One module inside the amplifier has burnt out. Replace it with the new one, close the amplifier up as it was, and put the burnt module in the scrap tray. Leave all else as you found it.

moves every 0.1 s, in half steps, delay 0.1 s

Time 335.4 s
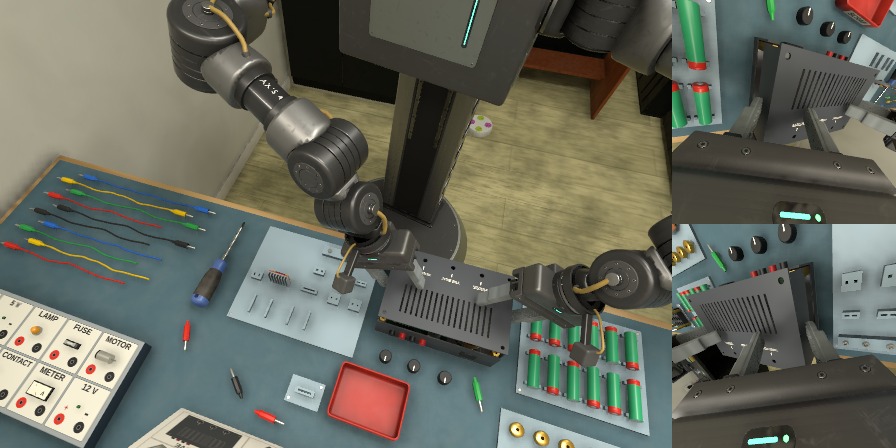C558 R528659315545588485416547527059e456579370 L565658303455588514416453528059e653579313

R535448496 L471454511
R533450496 L467458510e500486502
R525458495 L459468509
R515470494 L449476508
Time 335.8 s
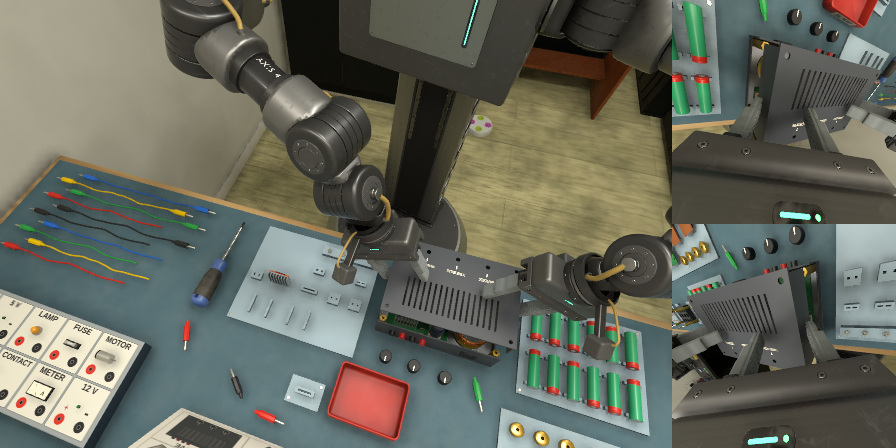C558 R528651315544588485416547527059e455573370 L565651303455588514416453528059e653575314

R505482493 L439484505
R499494490e477508507 L433492502
R497498490 L429494502502504514500
R495498489 L429492502
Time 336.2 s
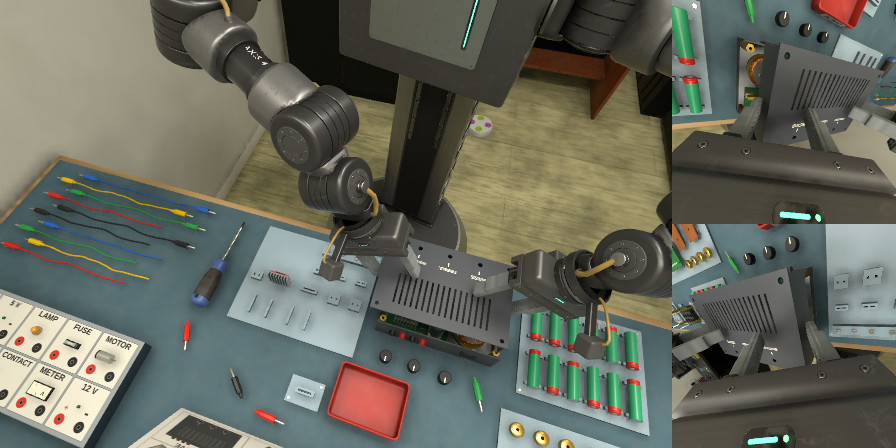C558 R522647315544588485416547527059e452571372 L560648303456588514416453528059e649573311

R495498491495496487500 L429492504
R493496491 L427492505
R495494489 L429496506
R495494489 L429496506
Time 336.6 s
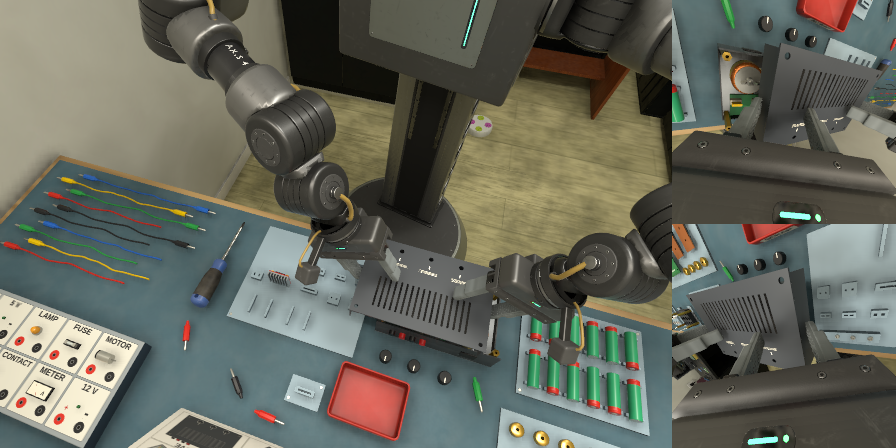C558 R514648314544589485416547527059e448570374 L552648302456588514416453528059e641572308

R495494489 L429494506
R493494489 L427492505
R492494487 L427492505
R494496485 L429494504
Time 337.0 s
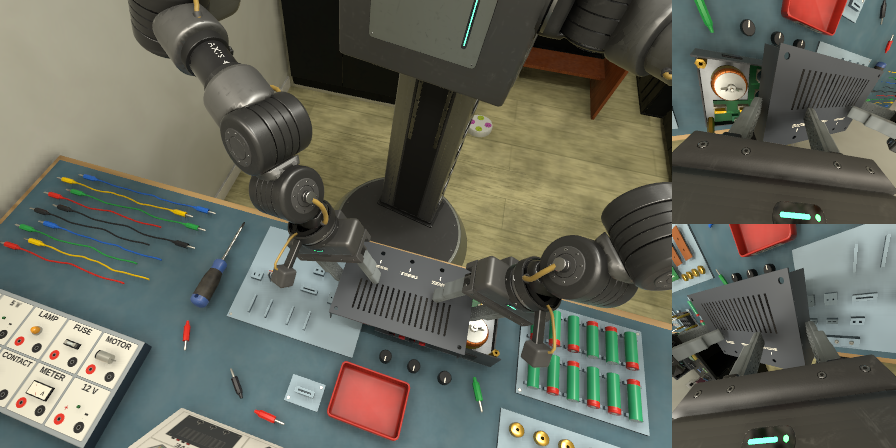C558 R506648313544589485416546527059e444570376 L544648301456588514416453528059e633572305

R495496487 L429494504
R495496487 L431492504
R493496489 L427492503
R492498487 L427494503502504514500
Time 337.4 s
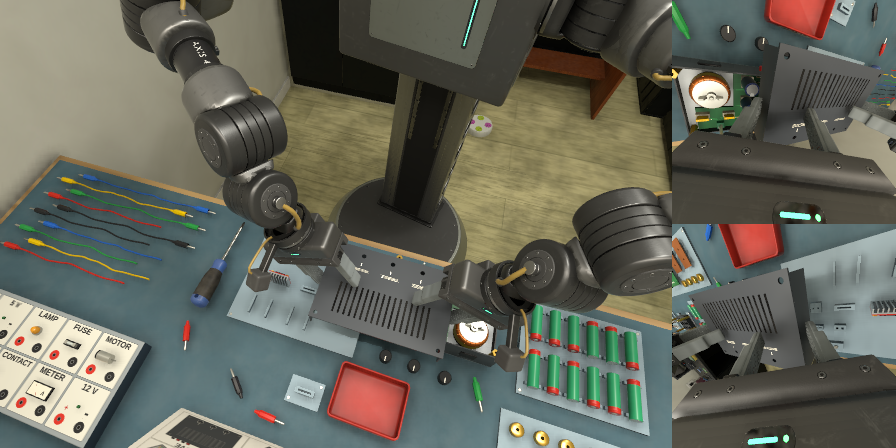C558 R498647311544588485416547527059e441570378 L536649300455588514416453528059e626572302

R490498487495496487500 L427494503
R490498487 L431492504
R493496489 L433490504
R495496489495496489500 L433490504
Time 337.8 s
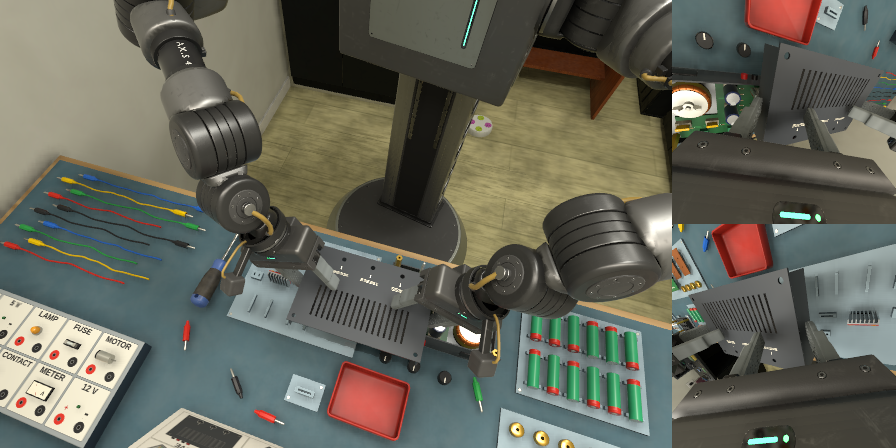C558 R491648310544588485416547527059e439570379 L528649298455588514416453528059e618572300

R493498491 L431492508
R491498491 L430494510
R491500491 L430494510e460506495
R491500489 L431492506
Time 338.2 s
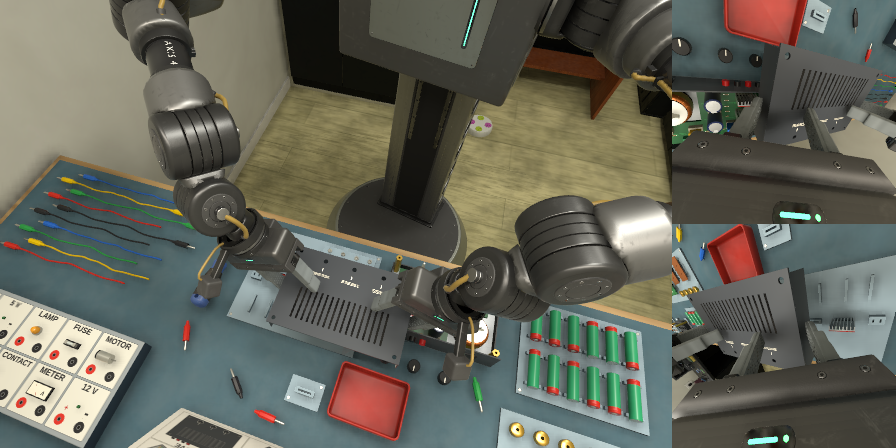C558 R482648310544589485416547527059e437569380 L520649297455588514416453528059e610572299

R493500489 L431490506
R495498489 L429490504
R495496489497494490500 L431490506
R493496489 L429492508
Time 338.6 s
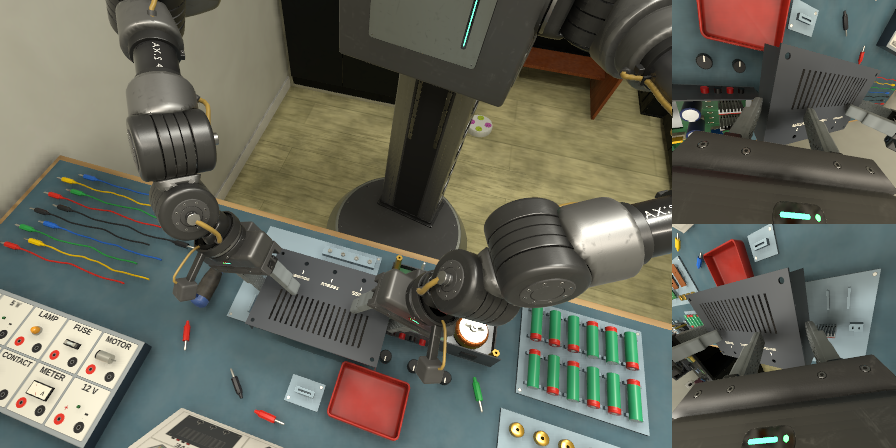C558 R474649309544588485416547527059e435570381 L512648296455588514416453528059e602571299

R493496487 L429492508
R493498487 L429492506
R491498489 L431492506502504514500
R491498489 L431492506
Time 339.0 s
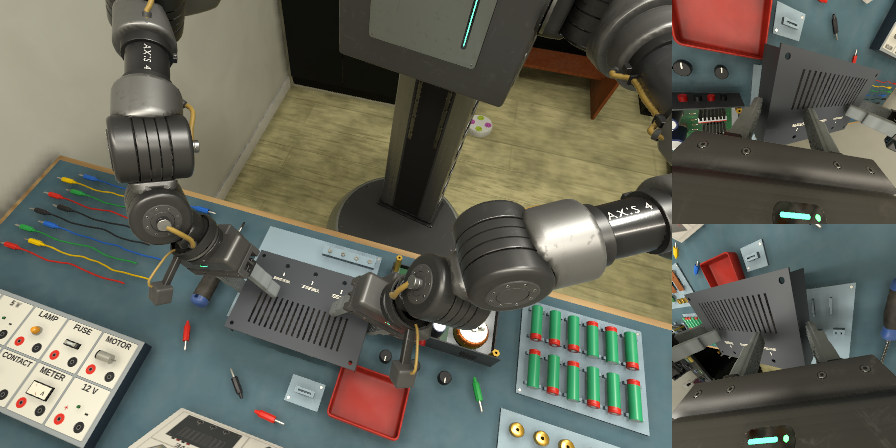C558 R467649308544589486415546527059e436569381 L505648295455588515416453528059e594572300

R489500489 L431494506
R489500489 L433494506
R491502489 L435498506
R497504490497494490500 L439500509
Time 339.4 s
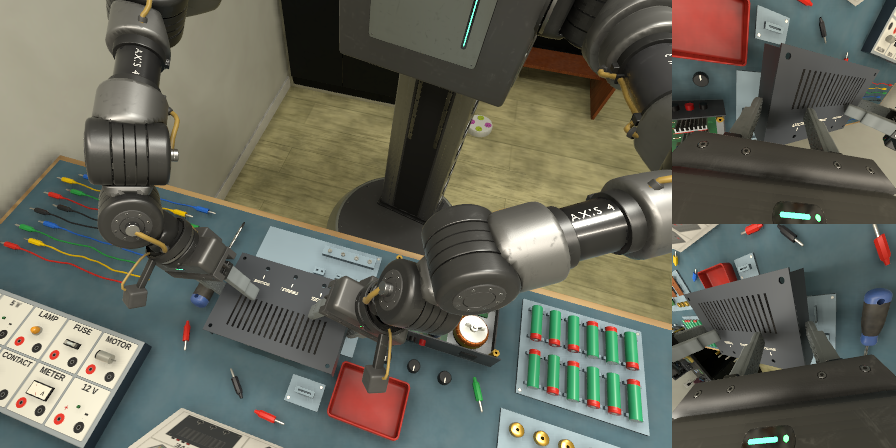C558 R459649307544588485416547527058e436570381 L496648294455588515417452528058e586572300

R507512491 L446510510
R517520492 L458518511
R527526493 L466524512
R531526494 L470520513
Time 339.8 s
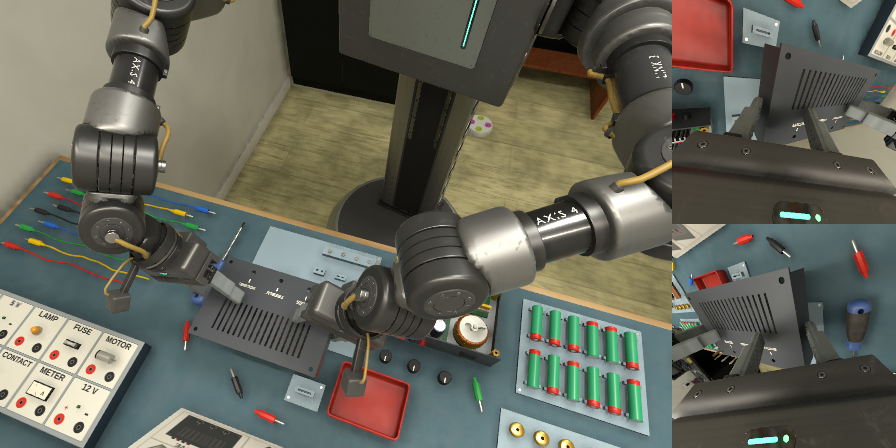C558 R453651306544589486415546526058e437572380 L490651294455588515417452528059e580575302

R533520494 L470516513
R533514494 L470508513
L472500515
L472494515
